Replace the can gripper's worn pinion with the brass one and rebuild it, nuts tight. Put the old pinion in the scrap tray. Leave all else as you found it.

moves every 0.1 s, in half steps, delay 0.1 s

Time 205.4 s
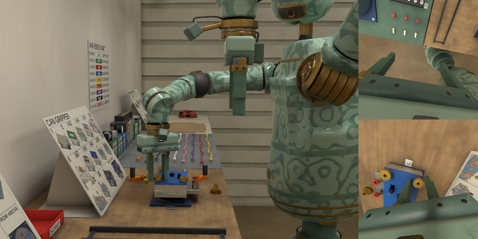C506 R486574525500600500403500475032e516509590 L526515431500600501508499600110e596442417

R500500500500606500500
R500500500500598500500
R500500500498562499500
hold
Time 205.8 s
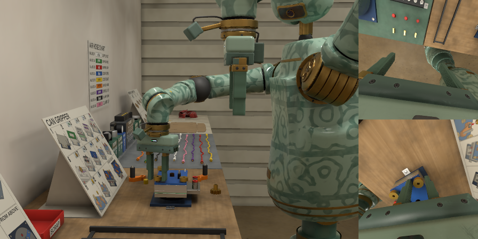C506 R486574525500600500412500547032e517512590 L526515431500600501508499600110e596442417

R502498501500502500500
R502498501500498500468
hold
R500500500500500500500
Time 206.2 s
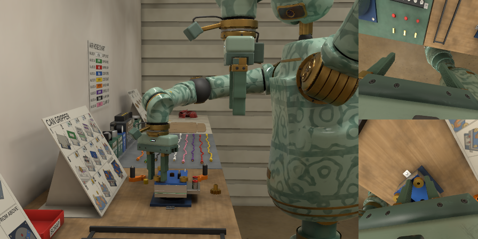C506 R486574525500600500414500550023e517512590 L526515430500600501508499600110e596442417

hold
hold
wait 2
R501500498502454501500
R501500498502410501500
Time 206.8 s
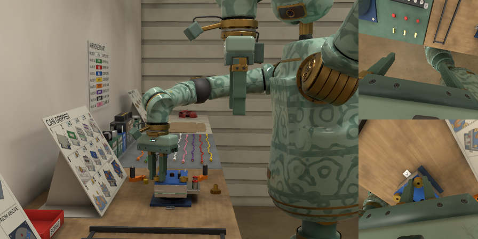C506 R486574525500600500407500538022e517511590 L526515431500600501508499600110e596442417

R501500498502396501500
R501500498502394501500
R501500498500394500500
R501500498499394502500
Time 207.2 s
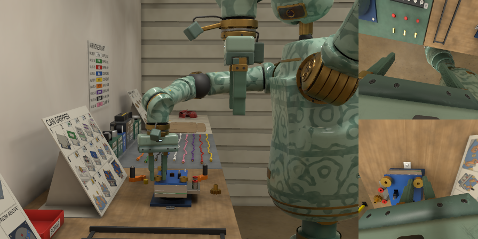C506 R486574525500600500408500460022e516507589 L526515431500600501508499600110e596442417

R501500498500394503500
R501500498500394503500
R501500498500394500500
R501500498500394500500
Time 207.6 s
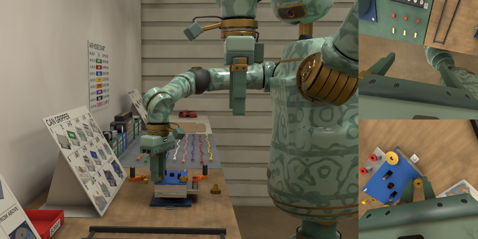C506 R486574525500600500466500406022e516503589 L526515431500600501508499600110e596442417

R501500498500394500500
R500500497500394503500
R500500497500394503500
R500500497500392500500
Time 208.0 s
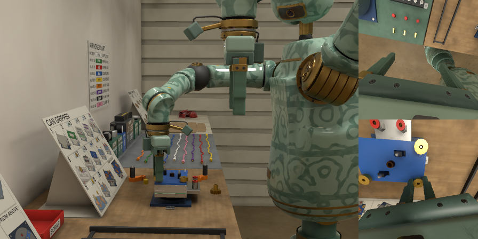C506 R486574525500600500545500410022e516500588 L526515431500600501508499600110e596442417

R500500497502394501500
R500500497500394503500
R500500497499394502500
R500500497500394500500
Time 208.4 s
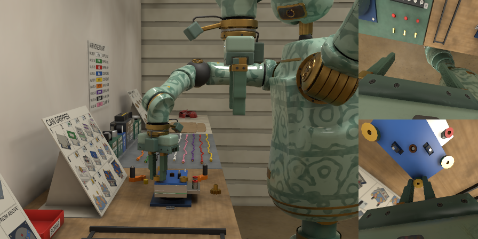C506 R486574525500600500596500471022e516497587 L526515431500600501508499600110e596442417

R501500498500394503500
R501500498500392503500
R501500498500392500500
R503500497500394500500
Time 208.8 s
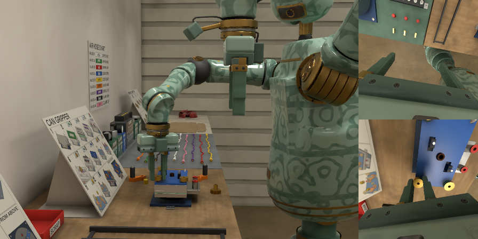C506 R486574525500600500587500549022e516495587 L526515431500600501508499600110e596442417

R503500497502394501500
R503500497502394501500
R503500497500394500500
R503500497500394500500
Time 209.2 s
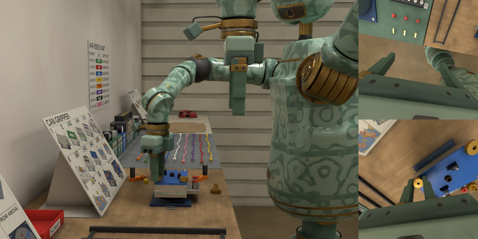C506 R486574525500600500524500597022e516493586 L526515431500600501508499600110e596442417

R504500498502394501500
R504500498502402501515
R503500500500440500510
R500498500500480500500
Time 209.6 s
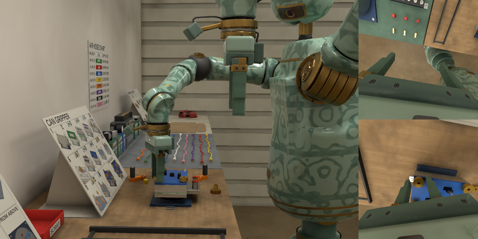C506 R486574525500600500459500591032e516492585 L526515430500600501508499600110e596442417

hold
R500500500500508500500
R502500501500544500500
R502498501500584500500
